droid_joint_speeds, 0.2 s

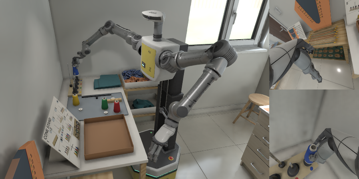R joints 77 93 -123 69 -86 14 -107, 569 -737 177, 30 16 -94, 46 -89 0, 24, tips 14 23 134, 16 76 136, 7 49 68, -11 47 60. L joints 35 121 -77 111 -113 15 -124, 378 617 214, 0 0 -100, -92 -40 0, 104, tips 9 10 133, 25 -112 135, 6 -113 135, -11 -113 131. Torso joints 771. Base. Camera 784 1188 948, -37 -79 -49, -91 42 2

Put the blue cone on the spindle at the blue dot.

[-0.42, -0.28, 0.10, -0.22, -0.20, -0.26, 0.36, 0.92, 0.000, 0.000, 0.000, 0.000, 0.000, 0.000, 0.000, 0.000, 0.000, 0.000, 0.000, 0.000, -0.01, 0.01, 0.00, 0.00, 0.02, -0.01, -0.02, 0.00, 0.000, 0.000, 0.000, 0.000, 0.000, 0.000, 0.000, 0.000, 0.000, 0.000, 0.000, 0.000, -0.003, 0.000, 0.000, 0.00]
